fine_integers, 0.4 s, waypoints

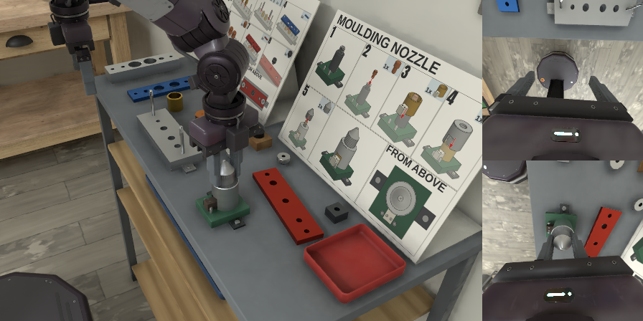R 542 -355 87, 0 0 -100, 97 23 0, 34. L 374 -31 164, 0 0 -100, 0 -100 0, 110. Base. Camera 279 -953 611, 35 72 -60, 90 -43 1
54175,-35508,8659,19449,24667,-2,3357,37438,-3139,16363,-31396,2,34,11000,0,0,0

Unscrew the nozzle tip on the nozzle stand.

54121,-35512,8642,19455,24674,-7,5157,37431,-3155,16373,-31406,1,16,11000,0,0,0
